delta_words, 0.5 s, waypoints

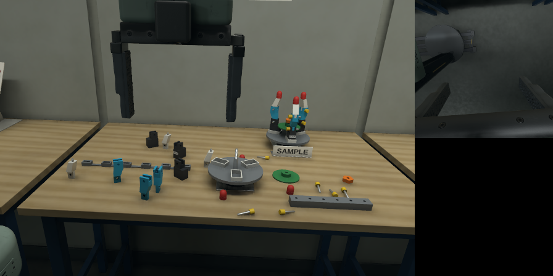R -30 100 345, 0 100 0, 100 0 -4, 110. Base. Camera 465, 1 37 93, 100 -3 0

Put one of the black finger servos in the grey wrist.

R right 2 down 1 tipaway 0 B500398500
